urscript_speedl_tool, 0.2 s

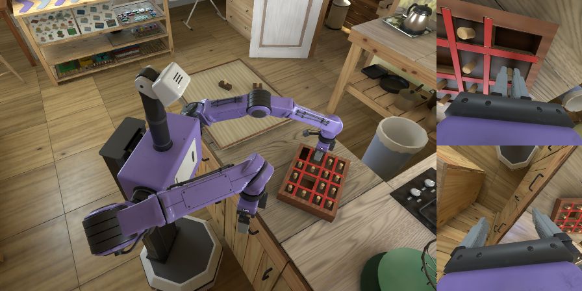R 83 730 374, 0 100 0, 30 0 96, 94. L 468 996 804, 0 100 0, 47 0 88, 14. Base. Camera 1067, 0 75 66, 100 0 0

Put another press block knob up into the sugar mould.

speedl(in_tool([0.000, 0.000, 0.000, 0.00, 0.00, 0.00]), a=5) # right
rq_move(0) # right
speedl(in_tool([0.002, -0.001, 0.000, 0.00, 0.00, 0.00]), a=5) # left
rq_move(148) # left
set_base([0.000, 0.000, 0.00])
